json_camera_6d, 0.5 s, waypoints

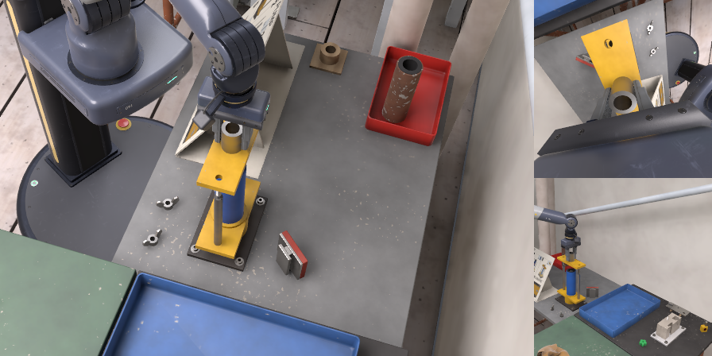R -60 -69 1276, -6 55 83, -96 -27 10, 38. Base. Camera 2080, 6 -55 -83
{"arm": {"position": [-0.060, -0.069, 1.276], "rotation": [-0.279, 0.790, -0.546, -0.958, -0.267, 0.103], "gripper": 0.038}, "base": [0.000, 0.000, 0.000]}

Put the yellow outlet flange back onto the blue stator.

{"arm": {"position": [-0.061, -0.068, 1.279], "rotation": [-0.279, 0.790, -0.547, -0.958, -0.268, 0.102], "gripper": 0.028}, "base": [0.000, 0.000, 0.000]}
